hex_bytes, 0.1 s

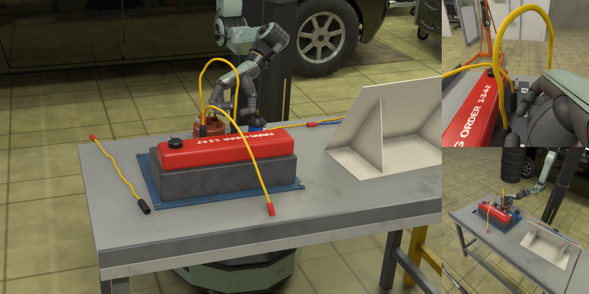R 45 678 1490, 4 83 -56, -99 -3 -11, 16, tips 22 31 128, 23 81 130, 8 53 89, -13 48 80. Base. Camera 843, 1 46 89, 100 -2 0

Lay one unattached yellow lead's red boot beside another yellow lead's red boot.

7AC812746800800800D92800800800800800800800800800800800800800800800
